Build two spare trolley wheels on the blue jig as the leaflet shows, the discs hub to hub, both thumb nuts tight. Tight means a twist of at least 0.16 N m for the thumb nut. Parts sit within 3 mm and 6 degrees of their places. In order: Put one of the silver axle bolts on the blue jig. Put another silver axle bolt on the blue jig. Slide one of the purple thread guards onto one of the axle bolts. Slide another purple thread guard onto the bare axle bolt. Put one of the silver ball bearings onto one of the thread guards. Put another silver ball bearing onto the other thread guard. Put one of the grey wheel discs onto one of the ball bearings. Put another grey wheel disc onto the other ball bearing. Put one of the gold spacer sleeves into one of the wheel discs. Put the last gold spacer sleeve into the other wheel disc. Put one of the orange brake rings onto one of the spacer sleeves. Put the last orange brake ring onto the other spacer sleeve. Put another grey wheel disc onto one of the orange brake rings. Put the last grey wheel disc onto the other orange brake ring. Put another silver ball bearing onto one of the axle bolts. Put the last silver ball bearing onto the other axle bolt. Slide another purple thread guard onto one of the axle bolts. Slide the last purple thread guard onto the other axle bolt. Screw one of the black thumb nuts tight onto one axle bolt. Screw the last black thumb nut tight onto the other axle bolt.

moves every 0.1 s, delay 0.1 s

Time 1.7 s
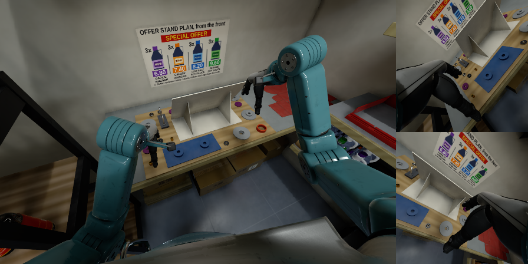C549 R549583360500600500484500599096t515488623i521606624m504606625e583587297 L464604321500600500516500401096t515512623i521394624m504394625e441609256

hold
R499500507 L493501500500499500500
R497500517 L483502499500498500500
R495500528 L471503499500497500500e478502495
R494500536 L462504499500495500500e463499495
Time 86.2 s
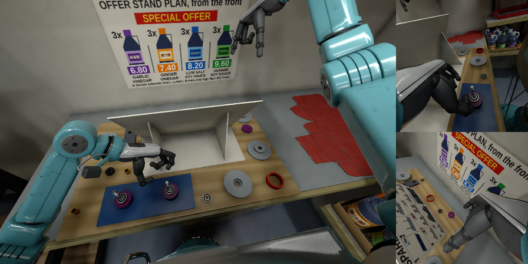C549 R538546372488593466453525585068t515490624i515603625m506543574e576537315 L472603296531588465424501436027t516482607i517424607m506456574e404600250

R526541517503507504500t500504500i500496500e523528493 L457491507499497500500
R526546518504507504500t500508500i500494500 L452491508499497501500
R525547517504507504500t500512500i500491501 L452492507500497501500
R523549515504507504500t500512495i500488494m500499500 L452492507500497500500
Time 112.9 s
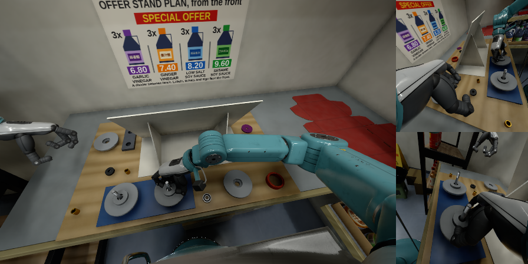C549 R477621292487593465406500534025t516519607i517574608m506545563e579581302 L402592308535588469435500424027t516482607i517424607m506456574e378577241

Rt499498500i499502500
R500497500t499497502i499503500
R500493500t500494506i499506504m500499504
R500487500t500496504m500500506
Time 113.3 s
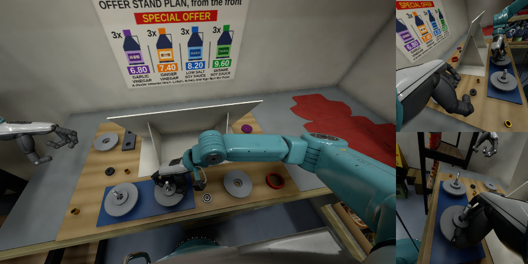C549 R477621292487593465406500534029t515517607i516576608m506545563e579581302 L402592308535588469435500424027t516482607i517424607m506456574e378577241

R500479501m500500506
R500474502m500500506
R501472504m500499505e500483510
R503473507
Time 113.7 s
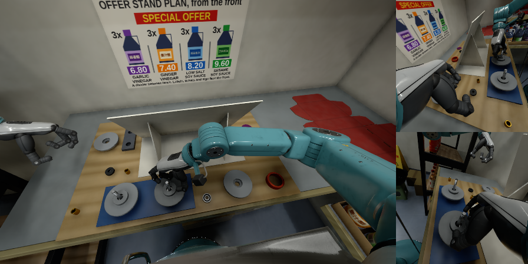C549 R477613292487593465406500534035t515513611i515582612m506544570e579578304 L402592308535588469435500424027t516482607i517424607m506456574e378577241

R505478511m500500502
R505485512
R503492509m500500501
hold
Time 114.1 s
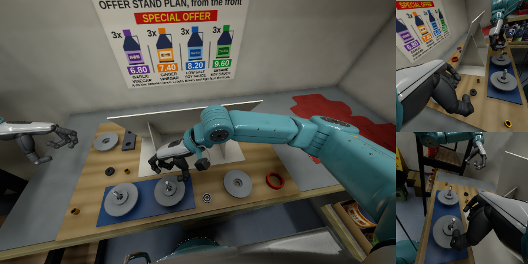C549 R479603296487593465406500534035t515513611i515582612m506543574e580571307 L402592308535588469435500424027t516482607i517424607m506456574e378577241

hold
hold
R512501500502497499500 L510504503t500499500i499501500
R526501501503494499500 L521509507t500497499i500503499m500500499
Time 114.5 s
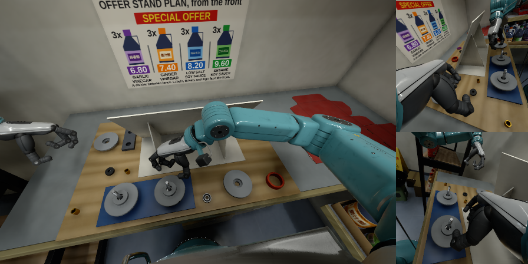C549 R479603297487593465406500534035t515513611i515582612m506543574e580571307 L402592308535588469435500424027t516482607i517424607m506456574e378577241

R540500503504491499500 L531515510t501496500i500504501m500500501
R548500503505490499500 L535520511t500498500i500501500m500501500
R551501502506489499500 L535526511i500501500m500500501
R551501502506488499500 L533530510t500498500i500503500
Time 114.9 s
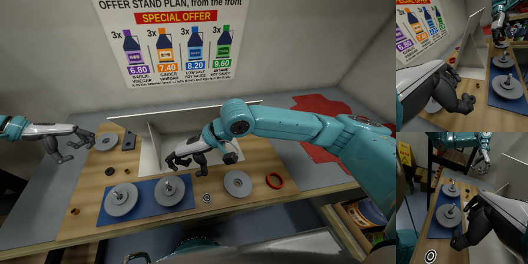C549 R495603298492595470403500524035t515513611i515582612m506543574e593568303 L413598312535588469435500424022t517479606i517428608m506457574e381582244

R551501502506488498500 L530533509500499500500
R551501502506488498500 L526534508t501500500i500501500
R551501502506488499500 L518530506t500497499i500502499m500500499
R552502502506488500500 L511521503t500501500i500501500m500500499
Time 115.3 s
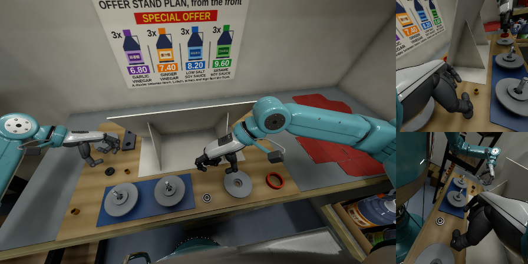C549 R517603300498598478400500507035t515513611i515582612m506543574e611562293 L426612315535588469435499424019t517477606i517430608m506456575e388589245

R552502503506488500500 L505511501t500499500i500503500
R552501503506488500500 Lt500499501i500500501m500500501
R552501503506489500500 Lt500498500i500501500m500500501
R552502502506489500500 Lt500499500i500499500
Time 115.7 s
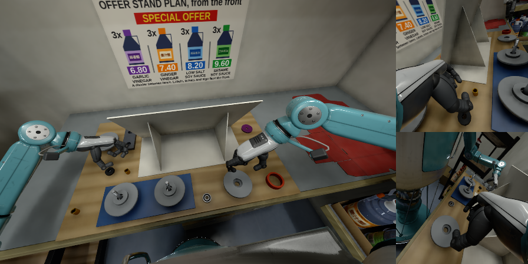C549 R539604301501599488401499489035t515513611i515582612m506543574e624554278 L429618316535588469435500424017t517476606i517432607m506456574e390591245

R552502502506488501500 L500500500
R550502503505488501500
R543502503505490501500
R534502502504492500500
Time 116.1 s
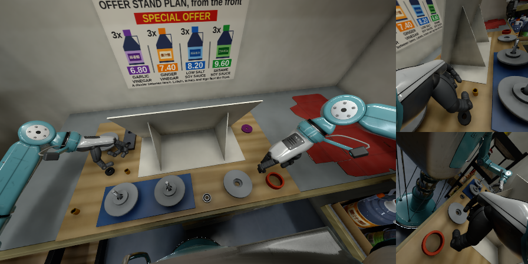C549 R561605302500600496404499473035t515513611i515582612m506543574e632545264 L429618316535588469435500424017t517475606i517431607m506456575e390591245

R519501500
R506501500
R500501500500500500500
hold
